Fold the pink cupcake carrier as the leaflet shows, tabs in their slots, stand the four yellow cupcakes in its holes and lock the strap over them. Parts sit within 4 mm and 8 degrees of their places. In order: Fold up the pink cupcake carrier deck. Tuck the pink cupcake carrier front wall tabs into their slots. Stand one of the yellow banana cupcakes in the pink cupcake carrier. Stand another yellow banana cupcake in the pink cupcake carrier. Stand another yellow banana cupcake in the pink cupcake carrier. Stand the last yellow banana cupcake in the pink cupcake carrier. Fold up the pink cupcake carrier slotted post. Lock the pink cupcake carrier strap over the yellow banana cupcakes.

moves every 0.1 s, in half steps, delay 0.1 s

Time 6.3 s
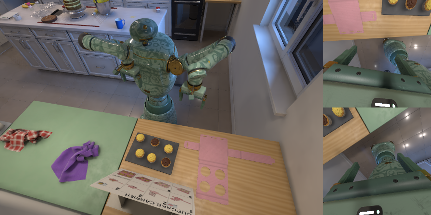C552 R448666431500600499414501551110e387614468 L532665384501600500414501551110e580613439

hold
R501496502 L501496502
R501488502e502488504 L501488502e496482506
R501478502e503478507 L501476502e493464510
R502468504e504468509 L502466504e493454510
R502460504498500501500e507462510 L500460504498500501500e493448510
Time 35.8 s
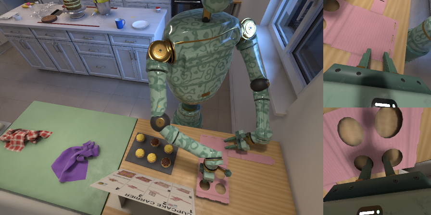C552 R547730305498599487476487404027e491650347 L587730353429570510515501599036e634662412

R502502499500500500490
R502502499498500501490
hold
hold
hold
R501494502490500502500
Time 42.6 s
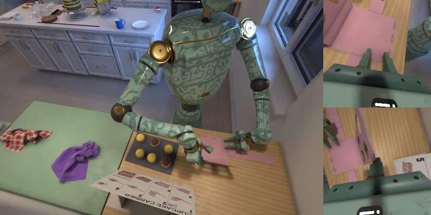C552 R541692316540588473468485406000e451633350 L587730353429570510514500599036e634662412

R523472544499504527500
R528478551504502531500
R535482561505502535500
R538490557506500532500
R537498551508500527500
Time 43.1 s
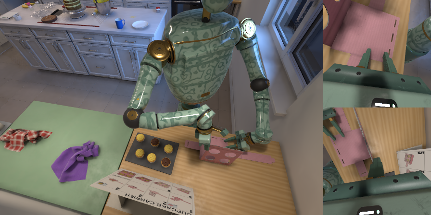C552 R548685331513596474472478407000e470632341 L587730353429570510514500599036e634662412

R534502553513500523500
R532506560516498519500
R528516560517498512500
R523526558519500507500
R519532555521500501500
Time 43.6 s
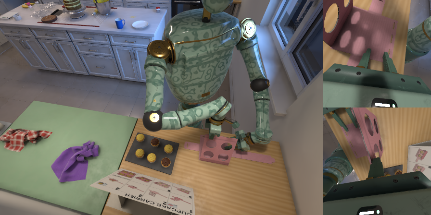C552 R556689346499599487475488404000e487632337 L587730353429570510515501599036e634662412

R517536556521500497500
R514542558520500495500
R513544556522500494500
R511544548520500495500
R507542539515500495500
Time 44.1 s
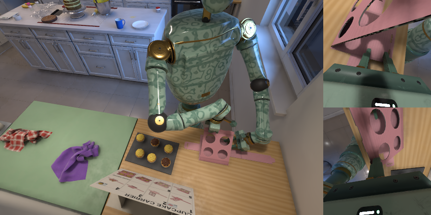C552 R560700361502600507475507403000e489642342 L587730353429570510515501599036e634662412

R509550538514500496500
R512554539514500496500
R509542529510500498500e501538526
R505526515505500497500e500524518
R503512505
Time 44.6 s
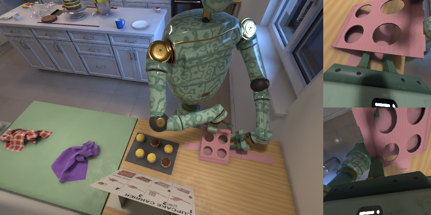C552 R562712369505598517475517405000e489651348 L587730353429570510515501599036e634662412

R501504502
hold
hold
L504498505
L511480504
L531454495
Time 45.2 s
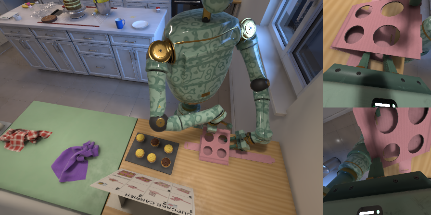C552 R562712370505598517475518405000e489651348 L588730353430571510515500599036e636661413

L551438487499500498507
L555428481499502494500
R500504500 L543428473498504486522
R500518504504498500500 L501446464494506468500
R500530509506496499500 L455470461491508453504
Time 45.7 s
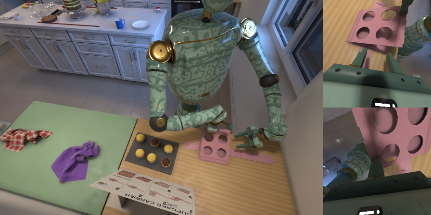C552 R562713370505598517475518405000e489652349 L600712348437577510516501599065e646653410

R500528509504496498500 L423498477491508453500
R501520506502496499500 L412522497494504463500
R502510504502498499500 L421536511494504474500
L441546516494504483500
L467554513
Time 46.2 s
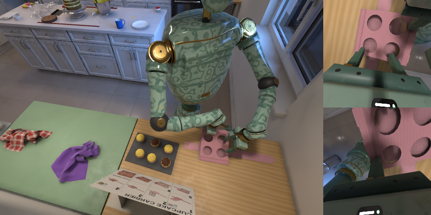C552 R562719371505598521478522405000e490654351 L580716345468594507522500598069e633653402

L486556509499500498500
L498548505
L499538503
L501530502
L500520500
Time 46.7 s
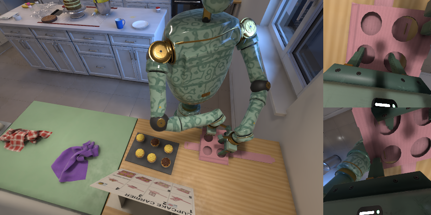C552 R562718371505598521478521405000e490654351 L577729347470595507522500598069e628657403

L500516500
L502514499
L502514499
R500500500
hold
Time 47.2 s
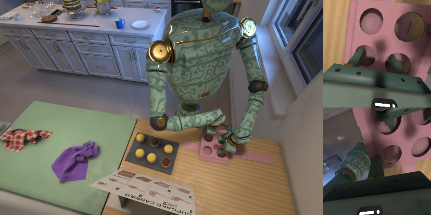C552 R562718372505598521478521405000e490654351 L577731347470595507522500598069e626657403

hold
hold
hold
R501500497
R500500496
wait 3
R499504489506500499526
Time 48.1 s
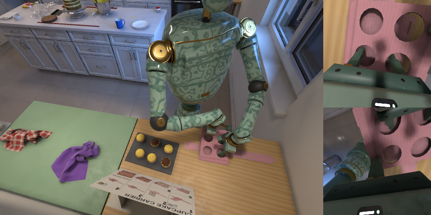C552 R562718371505598521478521405000e490654350 L577731347470595507522500598069e626657403

R500510482514500496534
R500510487522500494500
R502510495528500494500
R503508501532500492500
R502508504532500492500
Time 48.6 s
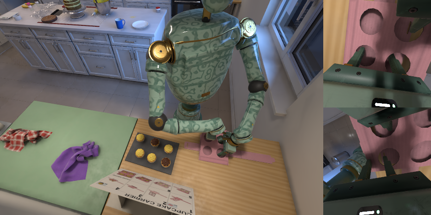C552 R563721369510590541480543412034e488656352 L577731347470595507522500598069e626657403

R501506506532500492500
R502504510532500494496
R503504512532500494500
R505504511532500492500
R502504510530500493500
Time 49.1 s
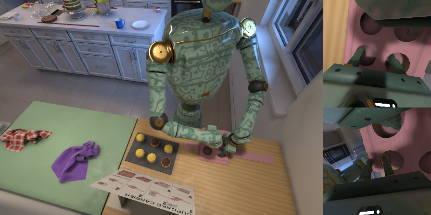C552 R563722372516573567484569429030e490659355 L577731347470595507522500598069e626657403

R502504510526500494500
R503504507518500496500
R502502504510500498492
hold
R500502500503500501490
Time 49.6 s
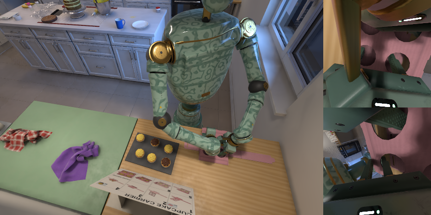C552 R564723374518561577487579440025e493661356 L577731347470595507522500597069e626657403

R500504500
R500504500500500500490
R501504497498500501490
R499504498498500501493
R501504497498502501493
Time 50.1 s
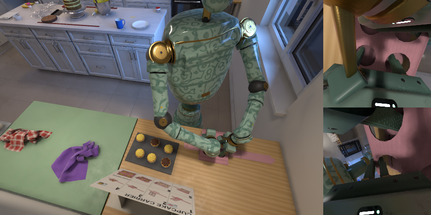C552 R564724373518561577488579440012e494661357 L577731347470595507523500597069e626657403

R500504496499502503494
hold
R500502496
hold
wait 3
R499502494490502502500
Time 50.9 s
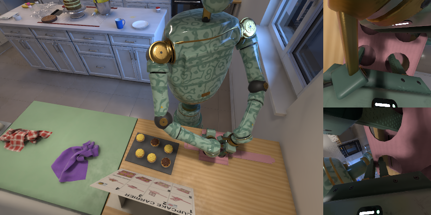C552 R564725373518561577487579441012e494661357 L577731347470595507522500597069e626657403

R498502492478502506500
R498504492470500507500
R498504490467500509500
R499504489465502510500
R499502489467502509500
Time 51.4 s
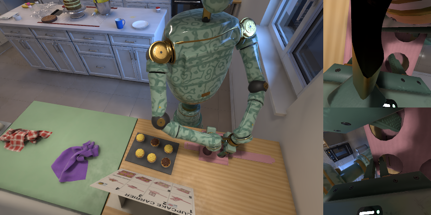C552 R563725372514578561484563424013e490659355 L577731346469595506522501598069e626657403

R499502487467502509500
R497502488467500509500
R496504486467500509500
R495504485467502509500
R494504483464502508500
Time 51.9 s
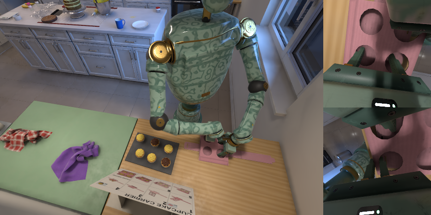C552 R563726370509593535480536409014e489657353 L577731346469595506522501598069e626657403

R493506481464502508500
R493510477467502509500
R494512472471502509500
R494510472479502508500
R493510477486504504500
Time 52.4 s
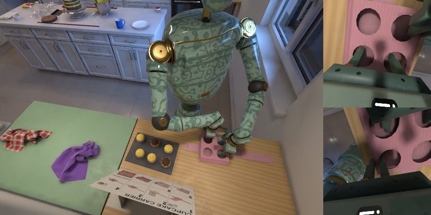C552 R562728367503600507480508402015e492656352 L576731346469595506522501598068e626657403

hold
hold
R497502495
hold
hold
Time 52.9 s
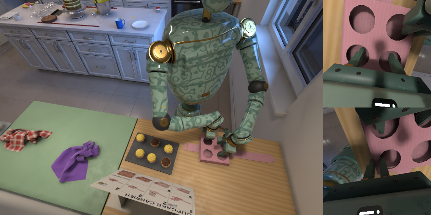C552 R562728365502600503479504402014e492656352 L576731346469595506522501598068e626657403

hold
R498508496499500503500
R498514496499498503500
R498512496
R498508496500500500500
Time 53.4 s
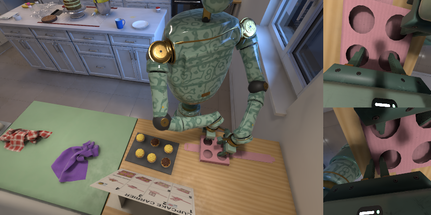C552 R562730365502600503481503402014e493657353 L576731346469595506522501598068e626657403

R497508493
R496508491
R495510489
R494510487
R494512487
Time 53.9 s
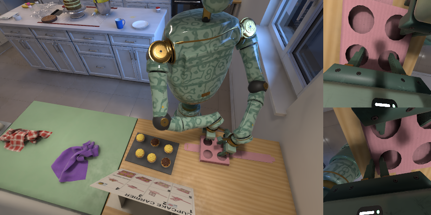C552 R562730364502600504482504402014e493657353 L576731346470595506522501598068e626657403

R495514489
R495516489
R495518489
R496520491
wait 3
R498514490
R501512488495502503500
R501510488
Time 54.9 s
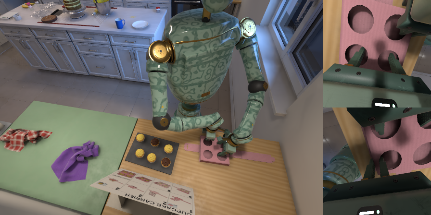C552 R562730364502600504481504402014e493657353 L576731346470595506522501598068e626657402

R503508488495500503500
R502506486
hold
R502504490
R503504488
hold
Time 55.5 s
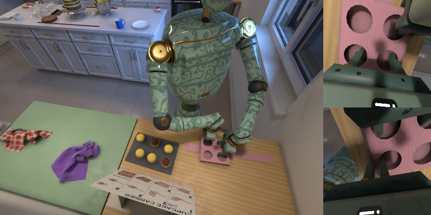C552 R562730364501600502482503402014e493657353 L577731346470595506522501598068e626657403

R504506489
R503508492
R504510494
R504512494
R505514496
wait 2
R503512496497502499514
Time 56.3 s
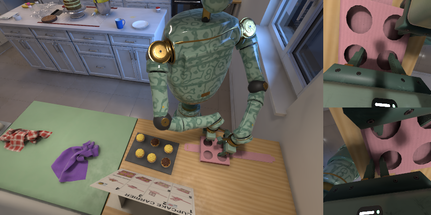C552 R562731363501600502482502402014e494657353 L577731346470595506522501598068e626657402

R503512496497502499505
hold
R502502499500500500500
R500502500502500499509
R501500502
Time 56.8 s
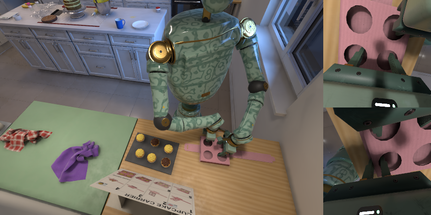C552 R562732363501600501481502402019e494658353 L577731346470595506522501598068e626657403

R502494504503498501500
R504482503
R503472501502498499500
R500462500
R498458496
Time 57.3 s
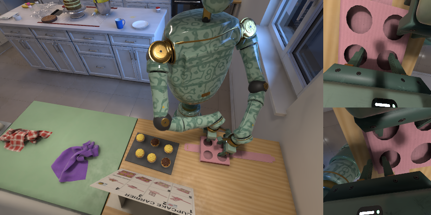C552 R562726363502600503482503402028e493655351 L577731346470595506522501598068e626657403

R499468498
R500482500
hold
hold
hold
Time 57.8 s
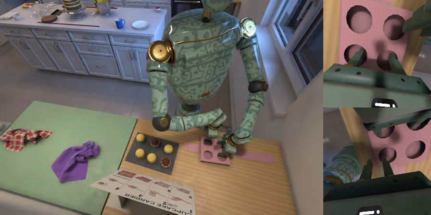C552 R562721363501600503482503402028e493653349 L577731346470595506522501598068e626657403

hold
hold
R501500502
hold
R501500502
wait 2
R499480498 L503496507
R493462494500500500508 L508476507
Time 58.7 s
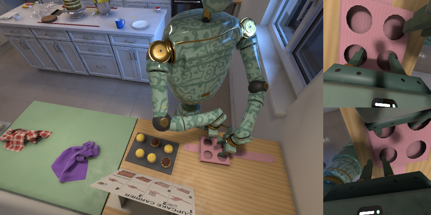C552 R562721364501600503482503402028e493653349 L577731346470595507522500598069e627657403

R458464486 L520446495
R421476482500500500510 L538430487498500496500
R400486476498500501500 L568450479499498487500
R395492474498500501508 L594480474498498481500
R396494471 L606496472496498478503e531472495
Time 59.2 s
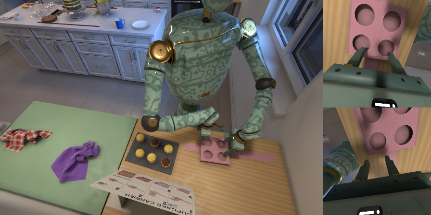C552 R545713359502600502482502402053e472645347 L589719343476597505521500598069e637651402

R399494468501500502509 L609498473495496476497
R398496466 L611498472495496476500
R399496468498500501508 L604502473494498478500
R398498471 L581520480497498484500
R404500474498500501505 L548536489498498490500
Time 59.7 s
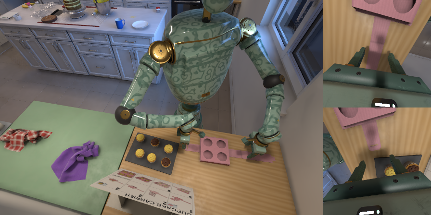C552 R517712349502600501482501402069e446634355 L618720336496600500519500598066e641646401

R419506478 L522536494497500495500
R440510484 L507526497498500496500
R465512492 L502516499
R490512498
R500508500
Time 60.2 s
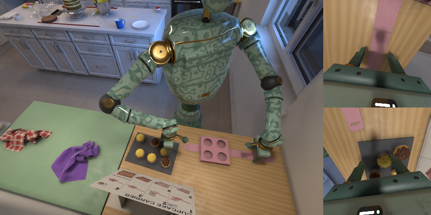C552 R500714345501600501482501402074e437629360 L622727334500600500518500598066e638648400

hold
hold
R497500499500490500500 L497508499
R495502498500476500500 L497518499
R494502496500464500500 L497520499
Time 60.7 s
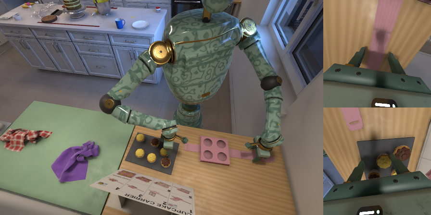C552 R500715345501600501488501401074e437629360 L622729334500600500518500598066e637649400

R494500496500454500500 L499516498
R492498497500450500500 L500512500
R491498495500450500500 L501508502
R491500495500450500500 L501504502
R489500496498450501500
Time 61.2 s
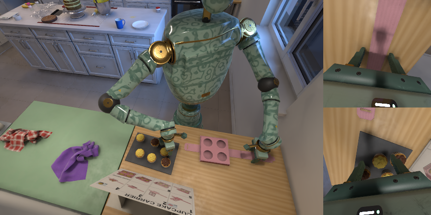C552 R498715343501600501532501405074e436628361 L622732334500600500518500598066e635650400

R489498496498450501500 L498500501
R489498496500450500500
R491500495500452500500
R493500494500452500500
R493498494500450500500
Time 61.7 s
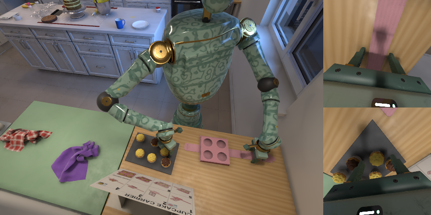C552 R496715342500600501572501431074e435627362 L622732334500600500518500598066e634650400

R492500497500450500500
R492508497500456500500
R494518496500466500500
R496530497500482500500
R498538501500494500500
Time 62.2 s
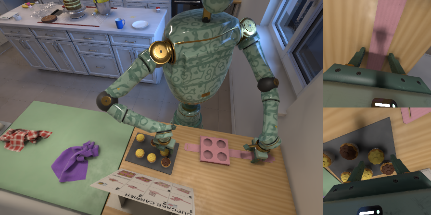C552 R494718340500600501593501464074e435628362 L622732334500600500518500598066e634650400

R501534502
R501522502500500500476 L500500500500500500460
R501510502 L500500500500500500460
L500498500500500500460
L500498500500500500490
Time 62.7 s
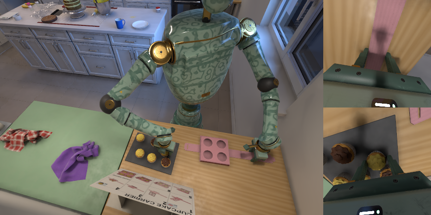C552 R494725341500600502594501465053e437631361 L622733334500600500518500598049e634650399

L500498500500500500490
L500500500500500500490
R500496500
R498478501
R500456500497502499500
R511430499499506498500
R525416502500512500500
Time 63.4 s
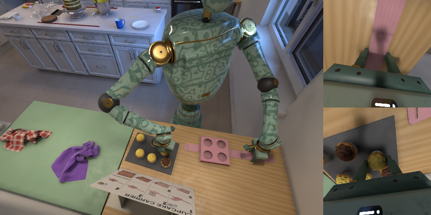C552 R494718341500600501593500464053e434626362 L622733334500600500518500598049e634650399

R551440505501522502500
R577474508501532502500
R585492511500538500500
R581498513500538500500e558528459
R579502514502536499500 L499498503
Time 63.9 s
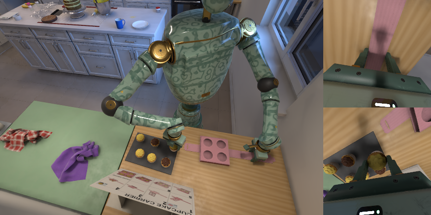C552 R511707343500600501580501440053e445631353 L622733334500600500518500598049e634650399

R583504512502538499500
R584502509500538500500
R582500510500536500500
R580498511499536498500
R578498510499538498500
